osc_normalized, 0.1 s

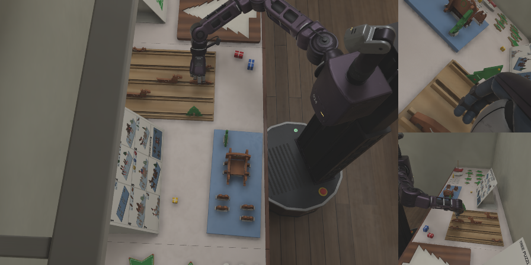R 446 -339 70, 0 1 -100, 32 95 1, 19, tips 13 24 105, 20 55 105, 5 55 105, -8 33 56, -18 32 50. Base. Camera 705 425 1485, -12 -35 -93, -95 30 0

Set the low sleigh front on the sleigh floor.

[0.000, 0.000, 0.000, 0.000, 0.000, 0.000, 0.53, 0.000, 0.000, 0.000, 0.000, 0.000, 0.000, 0.000, 0.000, 0.000, 0.000, 0.000, 0.000, 0.000, 0.000, 0.000, 0.000, 0.000, 0.000]
